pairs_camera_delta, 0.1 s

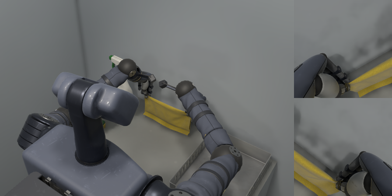R 174 55 1498, -2 75 66, 51 -57 65, 0, tips 15 37 125, 21 50 126, 4 48 126, -12 46 121, -28 50 109. L 3 -18 1586, 5 77 63, -54 55 -64, 0, tips 15 -38 125, 21 -50 126, 4 -49 126, -13 -47 121, -28 -49 110. Camera 1943, -1 -77 -64

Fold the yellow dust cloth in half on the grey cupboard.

R: position x=-17 y=+41 z=-2 rotation rx=+2.8 ry=+1.2 rz=-1.4 thumb thumb_x=+1 thumb_y=+12 thumb_z=-4 index index_x=-1 index_y=-6 index_z=-2 middle middle_x=+1 middle_y=-3 middle_z=-1 little little_x=+0 little_y=+0 little_z=+0 | L: position x=-18 y=+42 z=-2 rotation rx=+2.5 ry=+0.9 rz=-1.1 thumb thumb_x=+1 thumb_y=-12 thumb_z=-4 index index_x=-1 index_y=+8 index_z=-3 middle middle_x=+0 middle_y=+4 middle_z=-2 little little_x=+0 little_y=+0 little_z=+0
